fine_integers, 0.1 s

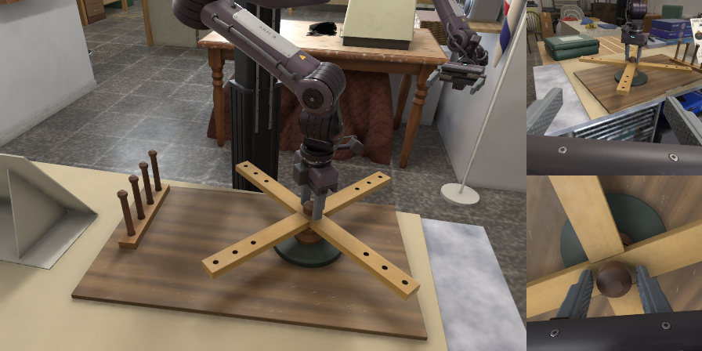R 522 -246 117, 0 0 -100, 98 -19 0, 46. L 434 319 265, 30 -94 -12, -95 -30 -6, 110. Base. Camera 1026 -709 645, -70 46 -55, 54 84 2
52192,-24625,11749,-24238,-19961,-13,4596,43366,31901,26543,15139,-11781,14044,11000,0,0,0

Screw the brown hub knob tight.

52212,-24544,11788,-24239,-19961,9,596,43378,31916,26537,15141,-11794,14052,11000,-8,-9,2
